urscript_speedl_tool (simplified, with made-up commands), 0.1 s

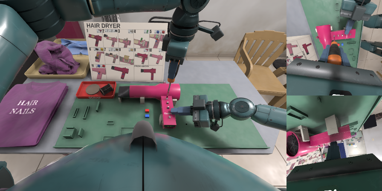R 124 416 250, -86 46 24, -27 0 -96, 0. L 101 272 320, 0 100 0, -35 1 -94, 29. Base. Head 0 52. Camera 509, 0 78 62, 100 0 0

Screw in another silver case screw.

right: speedl(in_tool([0.000, 0.000, 0.000, 0.00, 0.00, 0.00]), a=5)
right: rq_move(255)
left: speedl(in_tool([0.002, -0.005, 0.035, 0.00, 0.00, 0.16]), a=5)
left: rq_move(255)
set_base([0.000, 0.000, 0.00])
set_head([0.00, 0.00])
